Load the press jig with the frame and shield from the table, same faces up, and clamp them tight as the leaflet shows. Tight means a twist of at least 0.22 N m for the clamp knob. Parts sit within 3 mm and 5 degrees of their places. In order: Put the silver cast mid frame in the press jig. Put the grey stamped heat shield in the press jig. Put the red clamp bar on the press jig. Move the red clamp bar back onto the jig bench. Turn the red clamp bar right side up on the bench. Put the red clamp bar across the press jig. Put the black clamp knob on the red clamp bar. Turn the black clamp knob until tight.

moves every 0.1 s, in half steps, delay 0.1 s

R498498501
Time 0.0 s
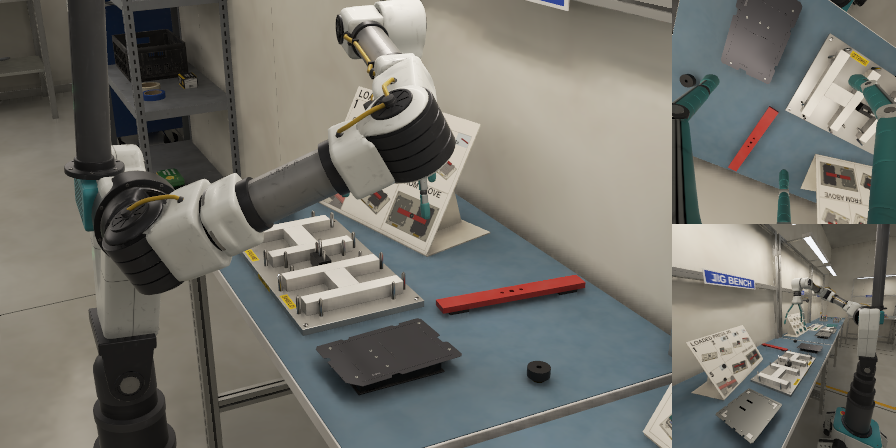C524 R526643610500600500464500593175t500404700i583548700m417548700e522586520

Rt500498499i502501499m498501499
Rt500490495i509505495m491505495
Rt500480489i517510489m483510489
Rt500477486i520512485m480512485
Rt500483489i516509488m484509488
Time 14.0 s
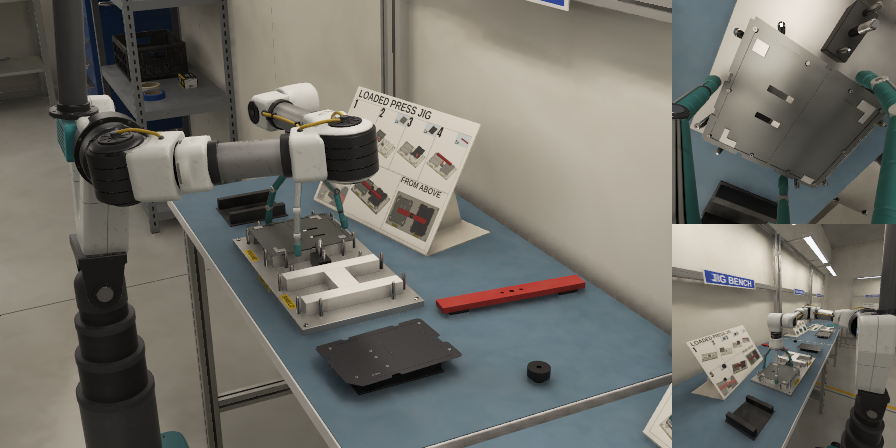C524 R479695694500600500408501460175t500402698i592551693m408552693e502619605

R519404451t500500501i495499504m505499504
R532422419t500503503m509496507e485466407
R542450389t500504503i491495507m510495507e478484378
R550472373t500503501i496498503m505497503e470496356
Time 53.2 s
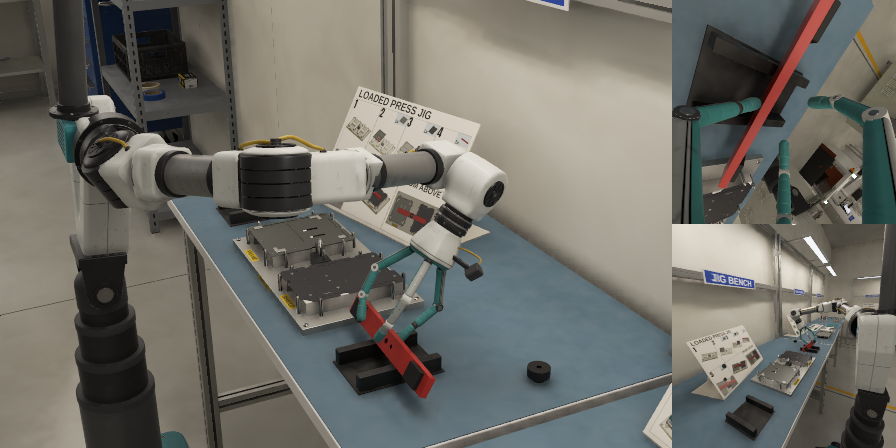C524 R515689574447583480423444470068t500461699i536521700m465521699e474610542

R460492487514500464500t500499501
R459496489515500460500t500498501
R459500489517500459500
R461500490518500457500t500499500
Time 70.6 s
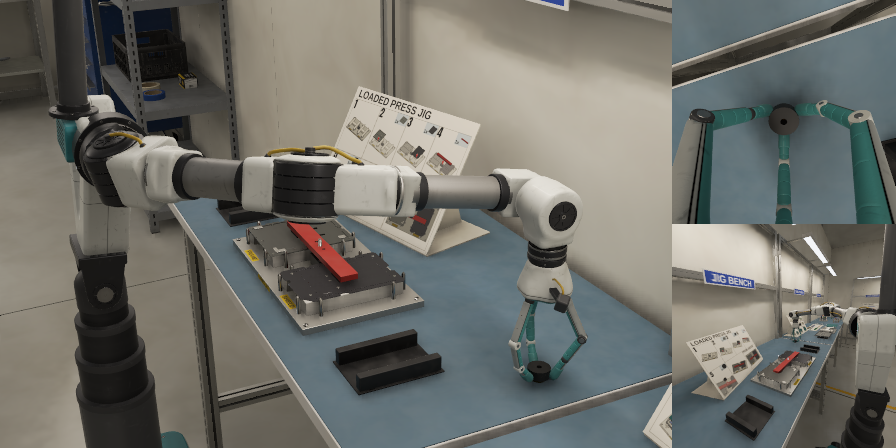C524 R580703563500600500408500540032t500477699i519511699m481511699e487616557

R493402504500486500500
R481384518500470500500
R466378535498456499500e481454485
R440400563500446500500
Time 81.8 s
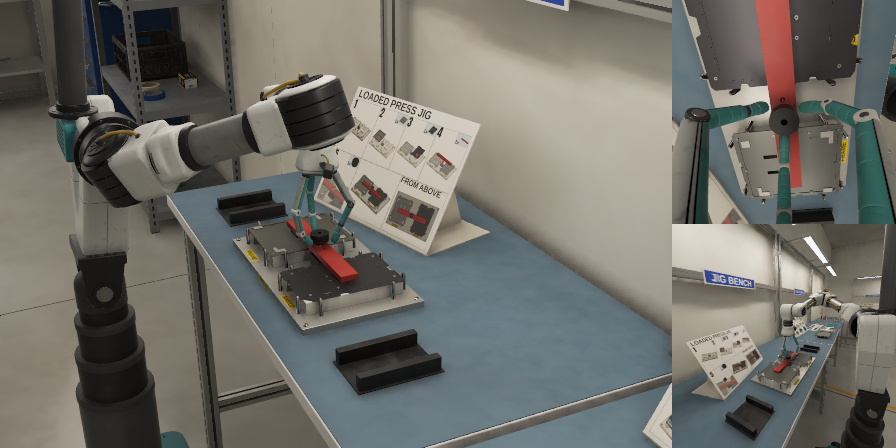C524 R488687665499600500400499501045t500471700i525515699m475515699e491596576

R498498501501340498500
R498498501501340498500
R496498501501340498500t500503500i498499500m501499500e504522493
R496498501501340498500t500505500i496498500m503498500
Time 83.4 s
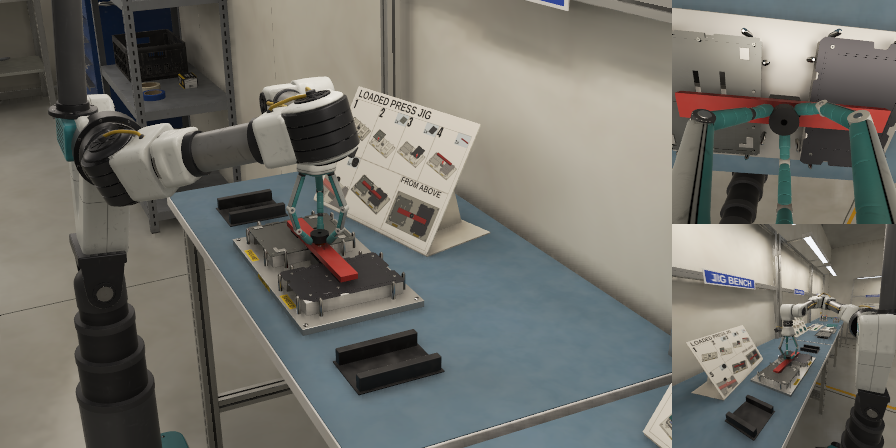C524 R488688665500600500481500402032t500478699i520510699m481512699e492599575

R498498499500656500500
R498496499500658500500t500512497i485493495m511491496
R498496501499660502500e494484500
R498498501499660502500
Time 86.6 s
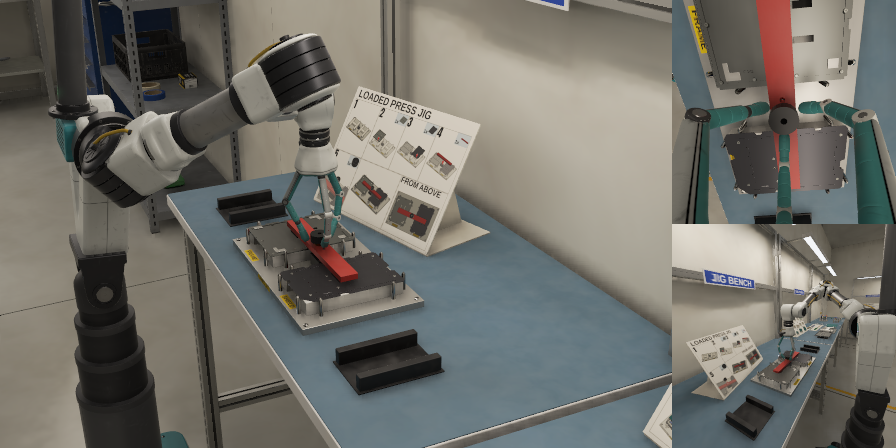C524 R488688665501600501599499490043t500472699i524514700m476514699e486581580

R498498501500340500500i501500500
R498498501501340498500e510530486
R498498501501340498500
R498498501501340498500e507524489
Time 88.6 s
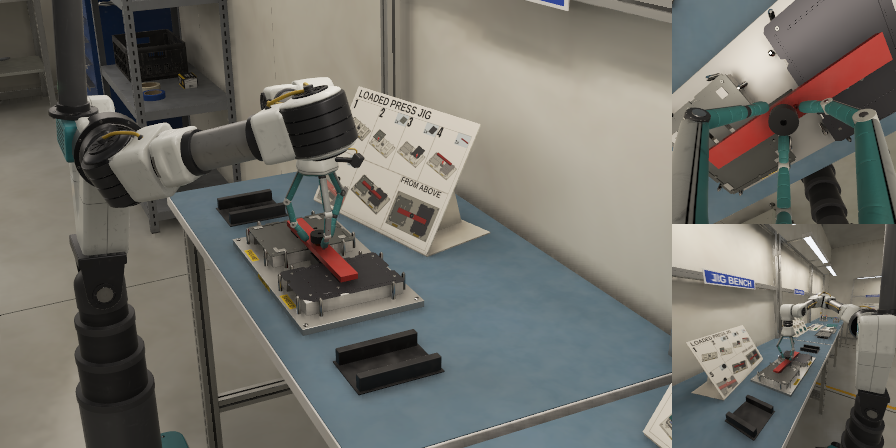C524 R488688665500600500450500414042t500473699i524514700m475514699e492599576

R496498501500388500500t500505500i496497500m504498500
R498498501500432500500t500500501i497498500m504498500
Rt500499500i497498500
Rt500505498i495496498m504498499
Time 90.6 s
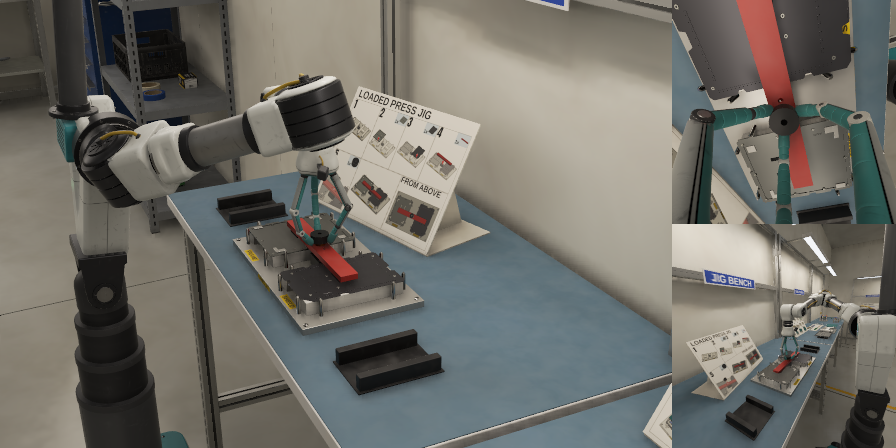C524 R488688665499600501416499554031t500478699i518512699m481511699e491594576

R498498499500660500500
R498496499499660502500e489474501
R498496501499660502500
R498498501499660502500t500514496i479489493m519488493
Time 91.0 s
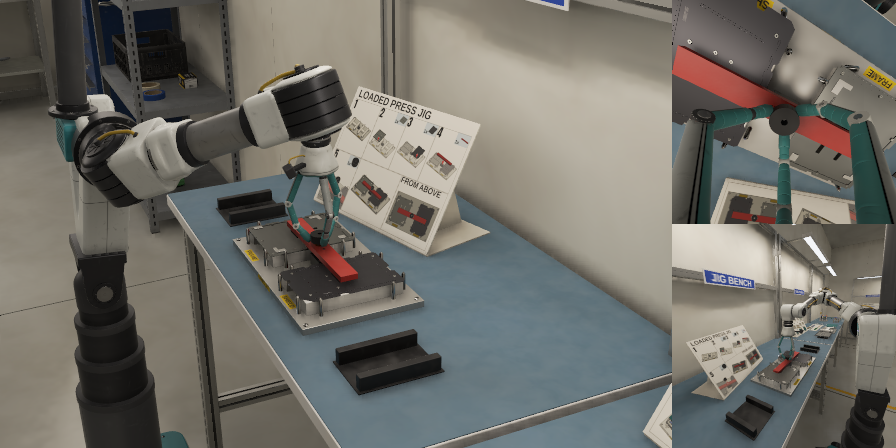C524 R488688665499600501483499599031t500478698i519512699m481511699e489590577

R498496501500660500500e491478504
R498496499500660500500
R498496501500660500500t500515496i478488492e489474503
R498498501500660500500
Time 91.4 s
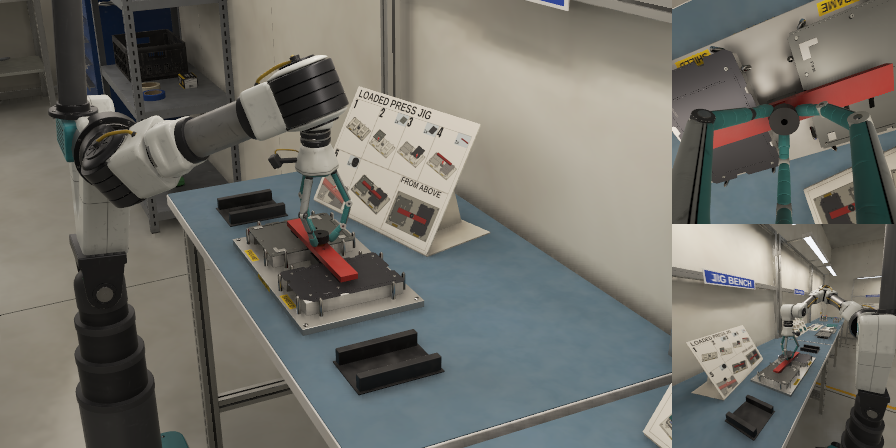C524 R488688665500600501562499578031t500478699i519512699m481511699e488586578

R498498501500660500500e488470507
R498498501500660500500
R498496499500660500500
R498498499500660500500e487472509
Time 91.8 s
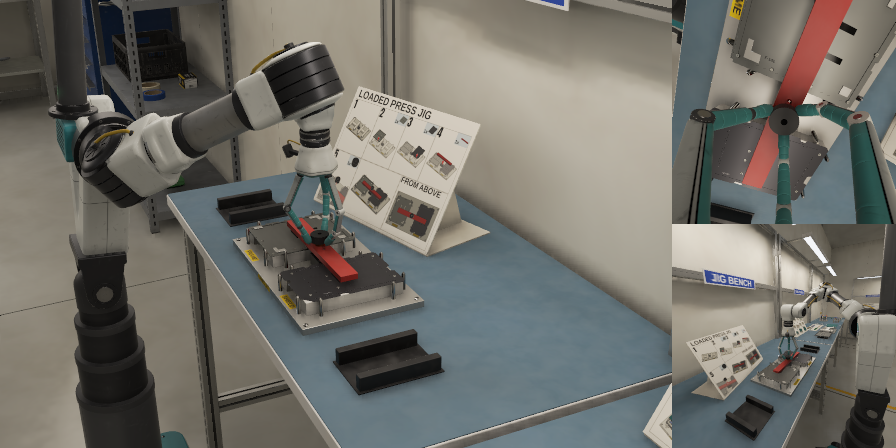C524 R488688665500600501600499507031t500478699i518512699m481511699e486582580

R498498499500660500500t500511497i483492494m515491495
R498496501500660500500t500504499i494497498m505497498e484466512
R498498501500644500500t500499500i500501500m499500500
R498498501500566500500t500499500i501501500m499501500
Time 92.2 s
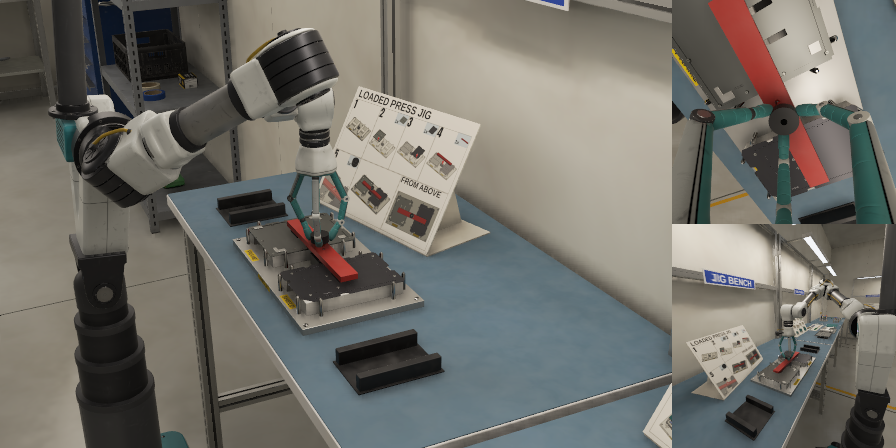C524 R488688665501600500573500431033t500476699i519512699m480511699e484577582

R498498501500476500500t500499500i501501500m499501500e502508492
R498498499500400500500t500498500i502501500m498501500
R498498499500362500500t500496500i503502500m496502500
R496498501500348500500t500496500m497501500e513534481
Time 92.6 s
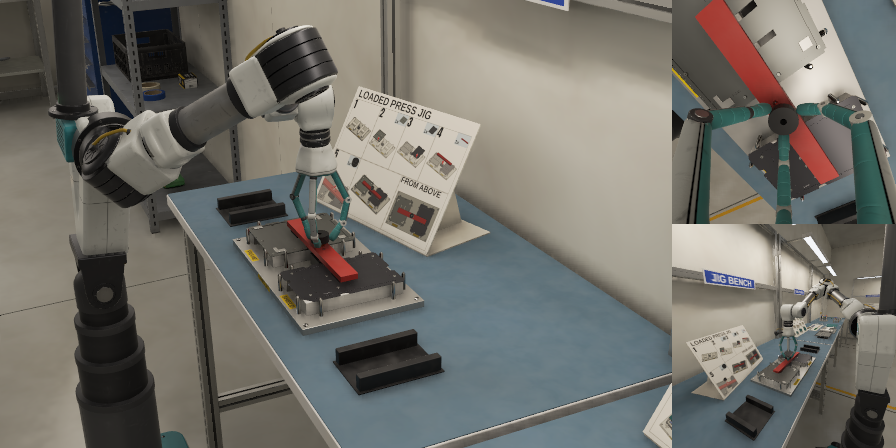C524 R488688665500600501587500452039t500474699i522514700m477513699e485579581

R498498501501344498500t500498500i503502500m498501500
R498498501501342498500i502500500
R498498501501340498500m499501500e510530484
R498498499500340500500t500499500
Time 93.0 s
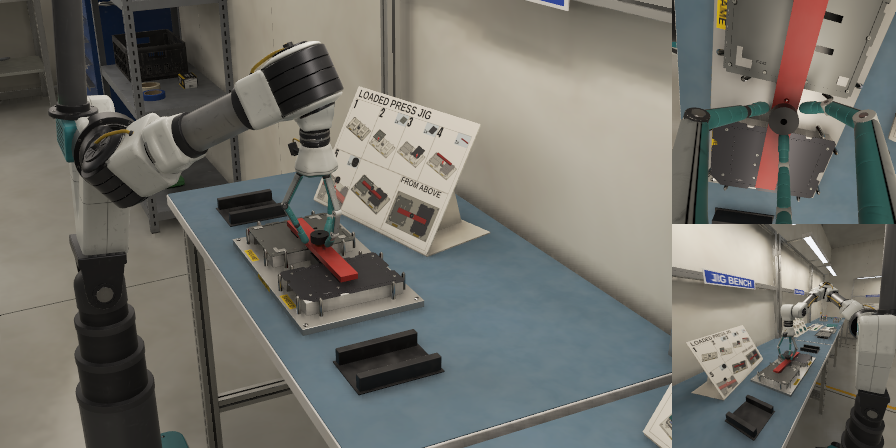C524 R488688665500600501595499531044t500471699i525515700m475514699e487584579

R498496501498340499500
R498498501498340499500e511530488
R498498501501340498500
R498498501501340498500e507526487
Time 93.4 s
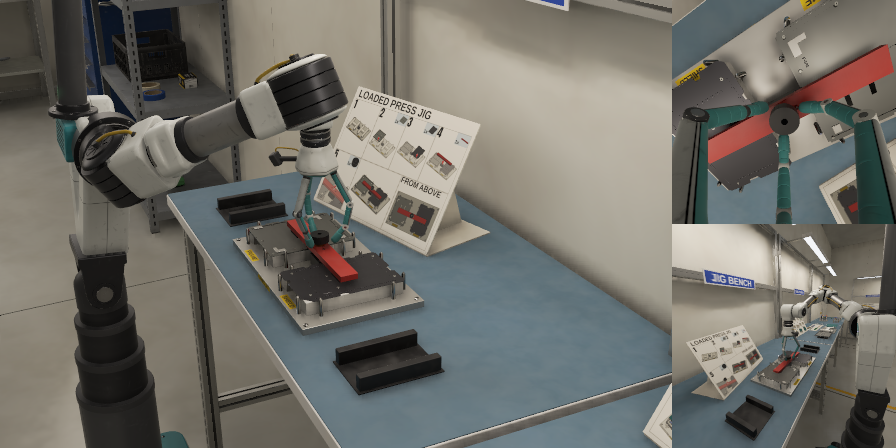C524 R488688665500600501540499591045t500470699i525515700m475514699e489588577

R498498501501340498500i501500500
R498498501500340500500e506522491
R498498501498340499500
R498498501500342500500e506522493
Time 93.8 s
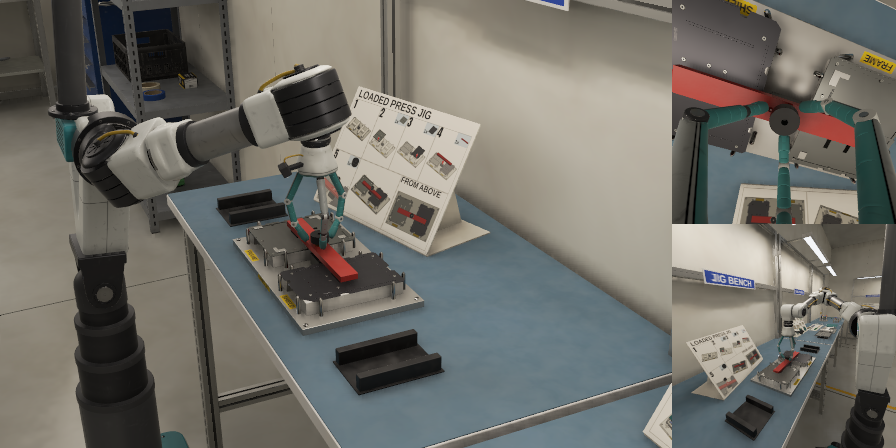C524 R488688665500600501469499595046t500470699i526515700m475514699e490591576

R496498501501342498500
R498498501501342498500e506522493
R498498501501340498500
R498498501501340498500e505520497
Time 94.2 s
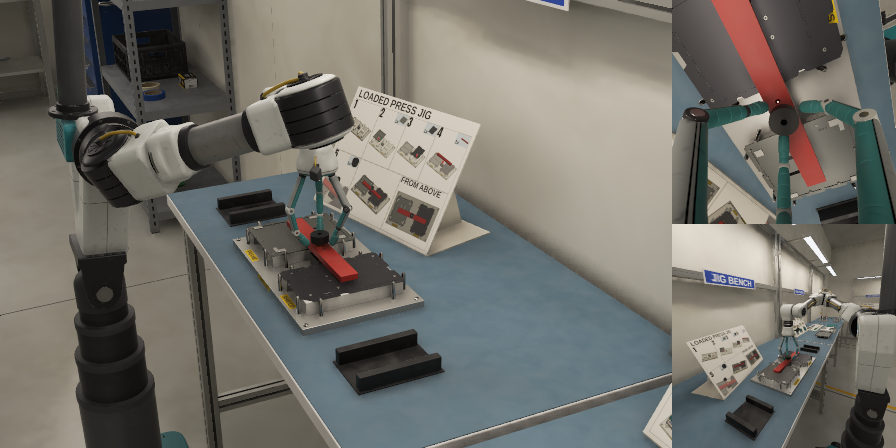C524 R488688665499600501405499531046t500470699i526515700m475514699e491595576

R498498501500340500500
R498498501500340500500
R498498501501340498500e503518495
R498498501501340498500
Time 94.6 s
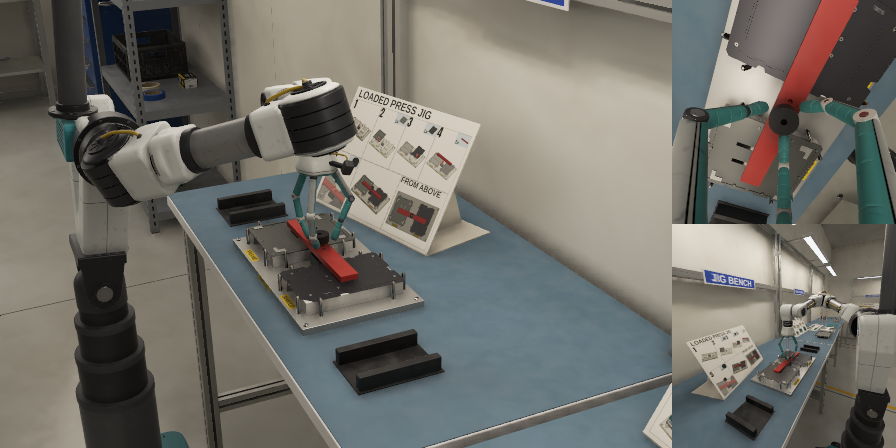C524 R488688665499600500413499450046t500470699i526515700m475514699e492598576

R496498501501340498500t500502501i497499500m502499501
R496498501501340498500t500507501i495498500m503498501e503522495
R498498499501348498500t500505500i495497500m504498500
R498498501500388500500t500506500i496497500m505497500
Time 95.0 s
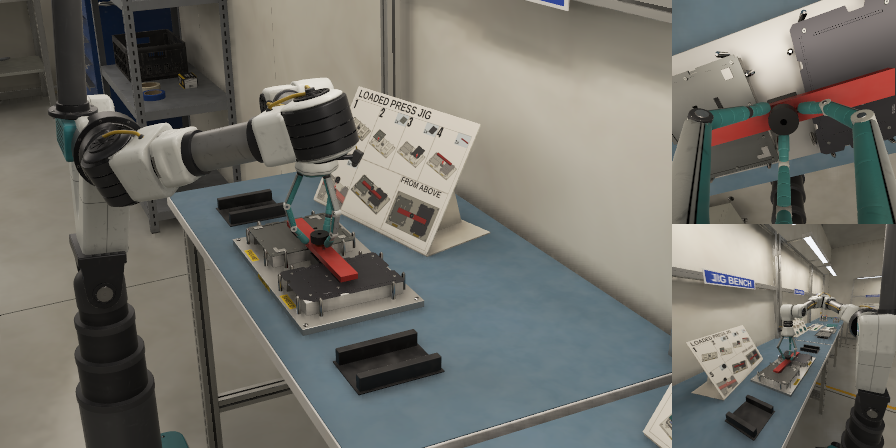C524 R488688665500600500478500402037t500476700i521513700m477513700e493600575

R498496501500432500500t500503499i499499499m502499499
Rt500508498i493496498m508496498
Rt500514496i485491495m516492495
Rt500518494i479487492m521488492
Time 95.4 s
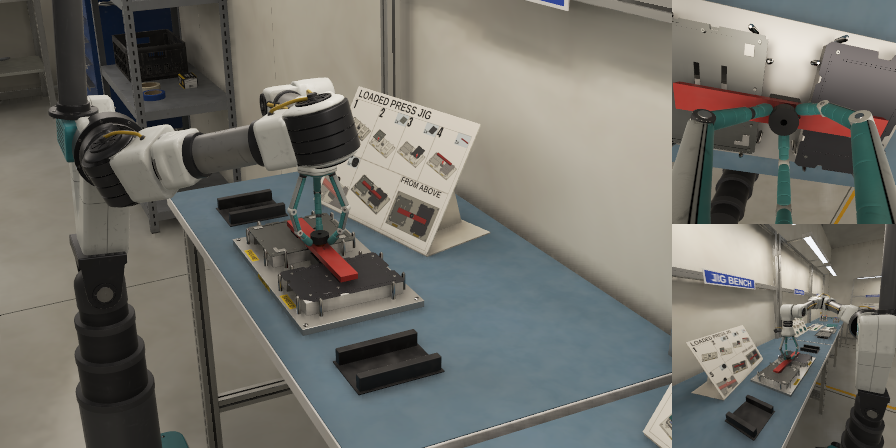C524 R488688665500600500507500400033t500477699i519512699m479512699e493601575

hold
R496498499500508500500i481488493
R496496499500546500500e496494499
R496496499500592500500
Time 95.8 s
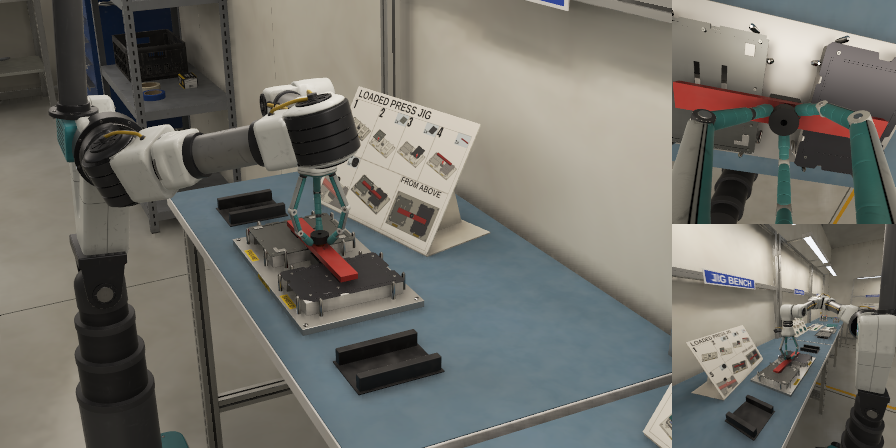C524 R488688665500600500503500400032t500478699i520510699m481512699e493601575

R498496499500630500500e493482496
R498496501500650500500i479491493m518488493
R498496501500656500500
R498496501498658499500e496484501
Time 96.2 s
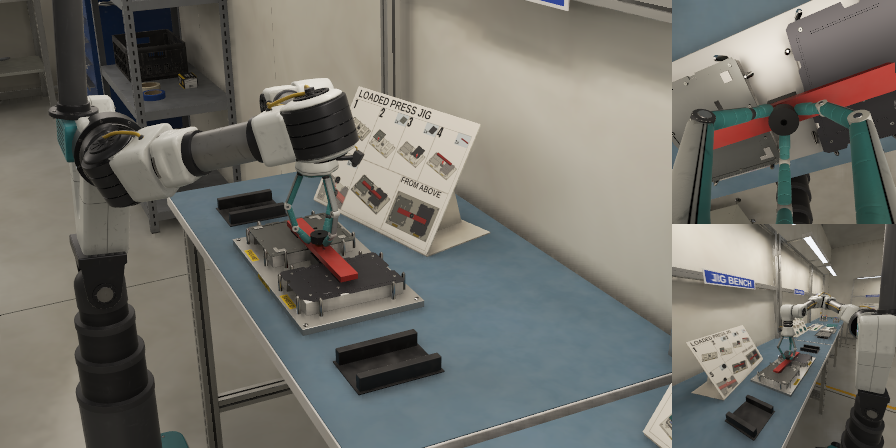C524 R488688665500600500437500422032t500478699i519511699m481512699e492599575

R498496499499660502500
R498496499499660502500e492480498
R498496499500660500500t500516495m518486493
R496496499500660500500e490476497
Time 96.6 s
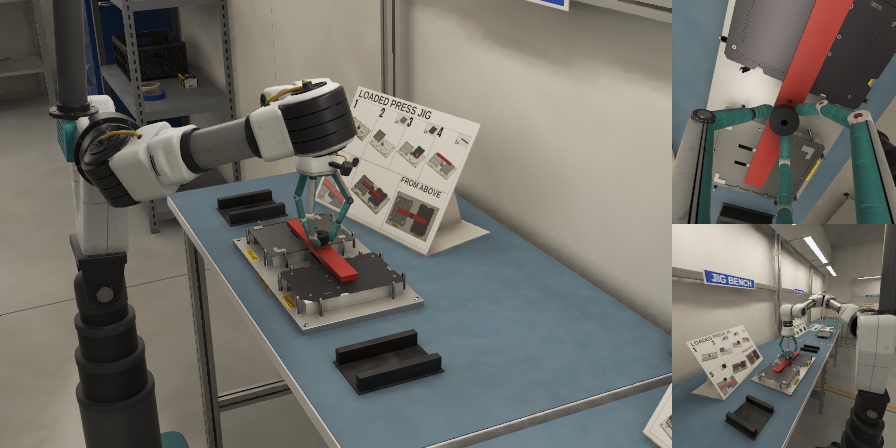C524 R488688665499600500400499494032t500478699i519511699m480512699e491596576

R496496501500660500500
R498496501500660500500
R498496501500660500500e492480500
R498496501500660500500
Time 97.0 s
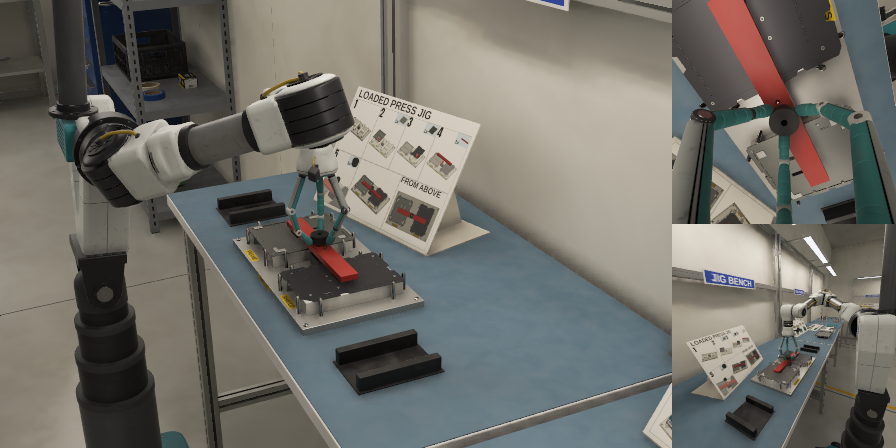C524 R488688665499600501422499562032t500478699i519512699m480512699e491594576

R498496501500660500500
R498496501500660500500e492480500
R498498501499660502500
R498496501500660500500e491476504
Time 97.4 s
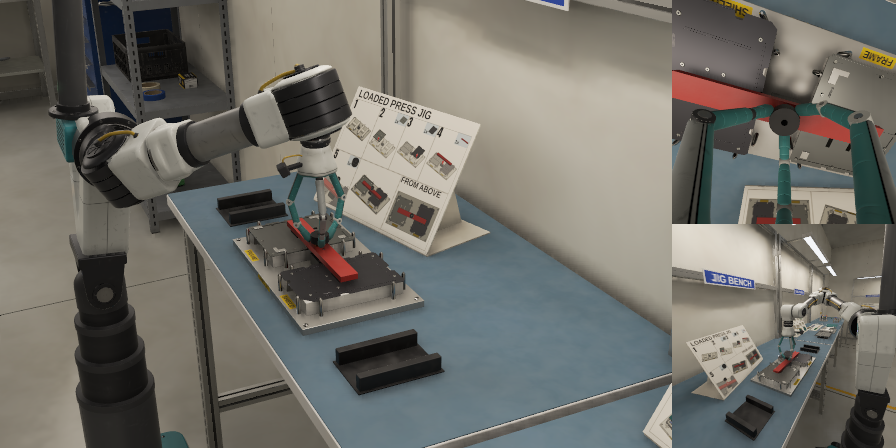C524 R488688665500600501504499600032t500478699i519512699m480512699e489590577

R498496501500660500500
R498496499500660500500e489474503
R498496501500660500500
R498496499500660500500e488472505
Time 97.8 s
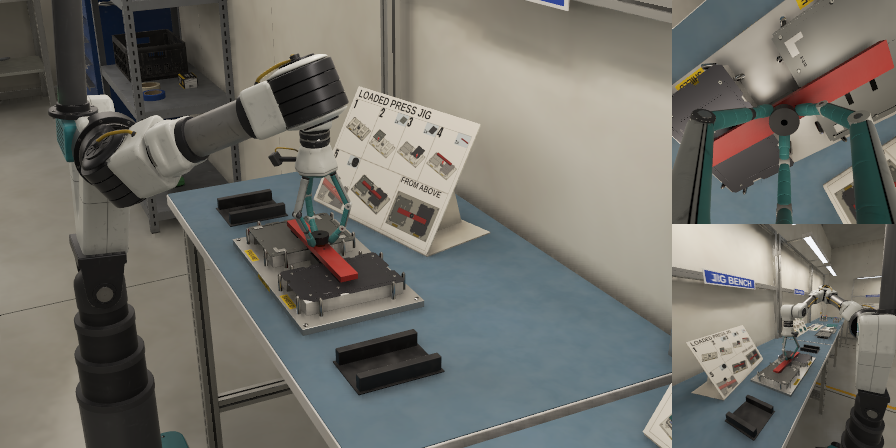C524 R488688665500600501577499564032t500478699i519511699m481512699e488586578

R498496499500660500500
R498496499500660500500e488472507
R498496499500660500500
R498498499500660500500t500512497i484492495m514490495e485468509
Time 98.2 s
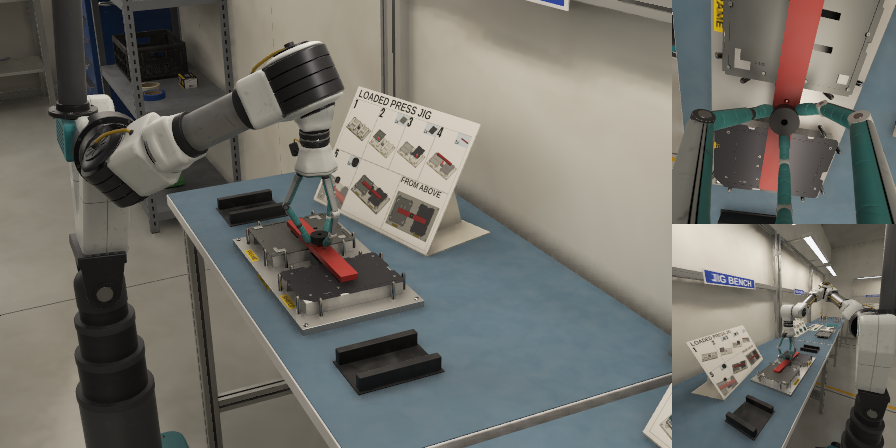C524 R488688665500600500599500486032t500478699i519511699m481512699e486581580

R498496499500660500500t500504499i495497499m505497499
R498496499500644500500t500499500i500501500m499500500
R498498499500570500500i501501500m499501500e493488504
R498498501500482500500t500499500i501502500m498501500
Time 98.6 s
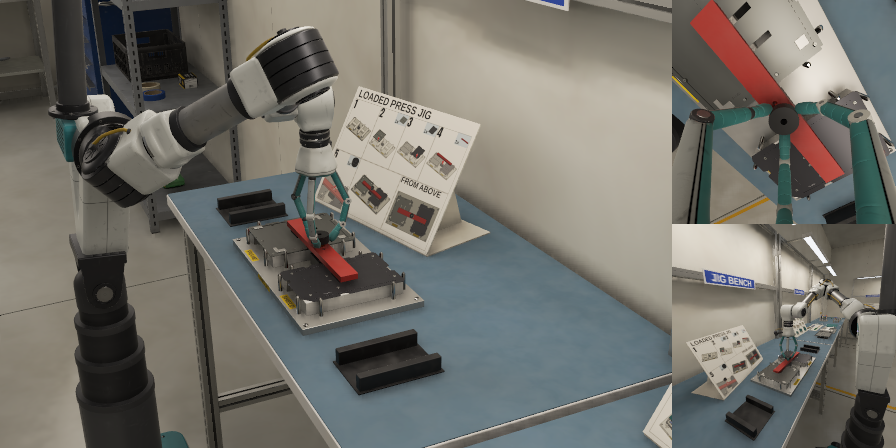C524 R488688665500600500564500423035t500476699i521512699m480513699e485577582

R498498501500410500500t500499500i502502500m498501500
R498498501500374500500t500497500i503502500m496502500e513530483
R498498499500360500500t500497500
R498498501501354498500i502501500e510528484
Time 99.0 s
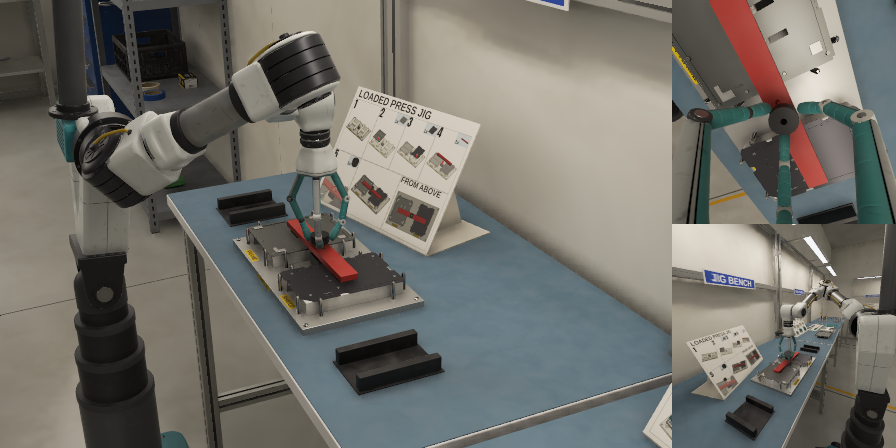C524 R488688665500600500594500465042t500473699i524514699m476515699e486580580

R498498501501352498500t500499500m499500500
R498498501501352498500t500499500m499500500
R496498501500352500500t500499500e510530486
R498498501500352500500
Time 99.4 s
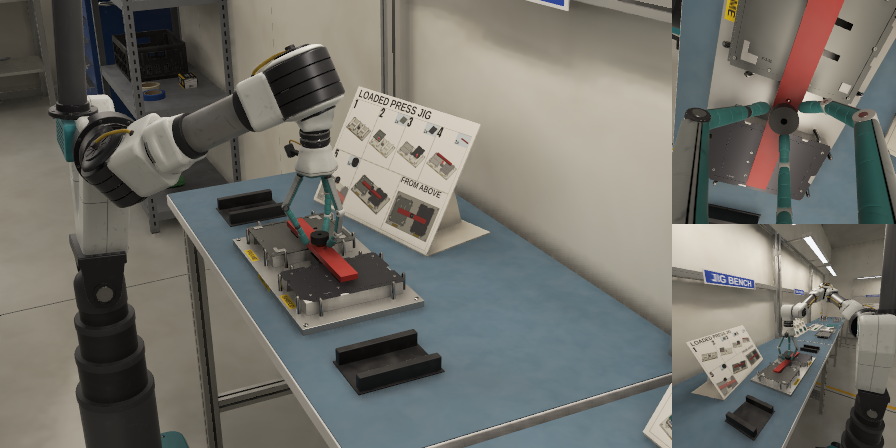C524 R488688665500600501592499540045t500471699i525514699m475515699e488585578

R498498501498352499500e509524490
R498498501501354498500
R498498501501354498500e507524489
R498498499500354500500
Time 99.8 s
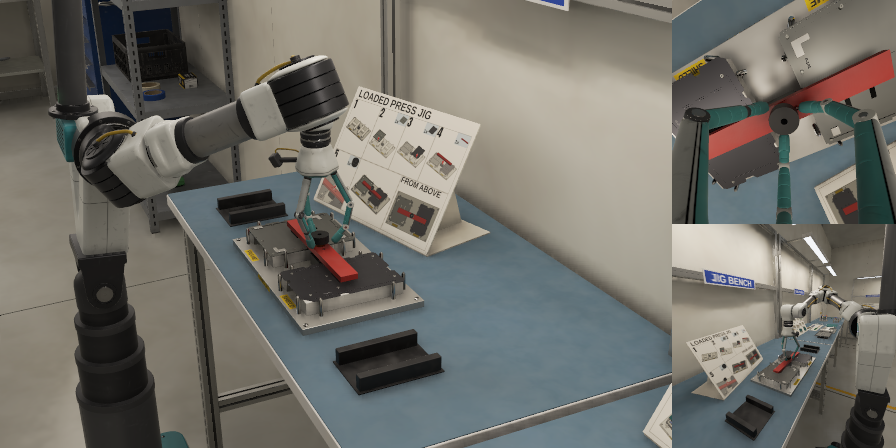C524 R488688665500600501538499593045t500471699i525514699m475515699e489588577

R498498501500352500500e506522491
R498498501498352499500
R498498501501352498500
R498498501501352498500e506522493
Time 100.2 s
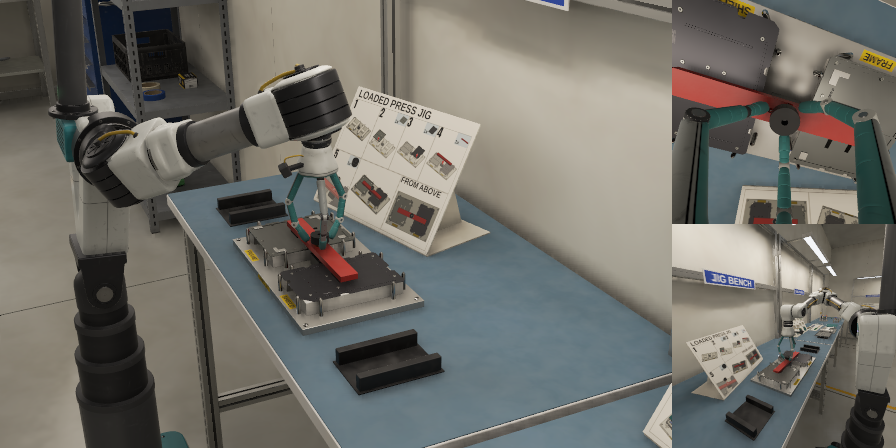C524 R488688665499600501462499593045t500471699i525514699m475515699e490592577

R498498501501352498500
R498498501501352498500
R498498501501352498500e503516495
R498498501500352500500t500502500i498499500m502499500
